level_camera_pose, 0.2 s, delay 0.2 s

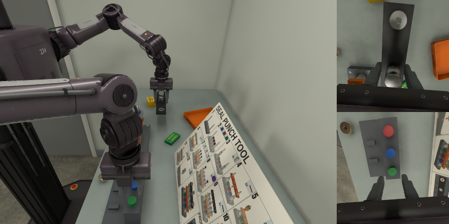R -87 420 272, 0 100 1, 100 0 3, 38. L -24 420 781, 0 100 0, 100 0 3, 48. Base. Camera 1401, 2 53 85, 100 -3 0
R478605318500600501600500503038 L494605445500600500600500503048 B500500500

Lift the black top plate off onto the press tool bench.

L494627445500600500600500503038
